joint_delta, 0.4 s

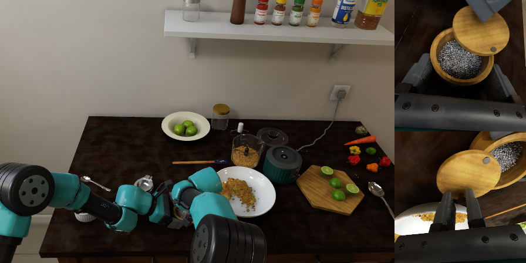R joints -16 43 94 -40 36 53, 732 -123 71, 32 2 -95, 14 99 7, 19. L joints -10 49 107 -78 -30 -156, 711 -31 25, 36 -78 -52, -91 -42 0, 82. Camera 20 -235 949, 77 17 -61, 27 -96 6

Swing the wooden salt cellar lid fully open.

R495501488538581626500 L500500500501500499491
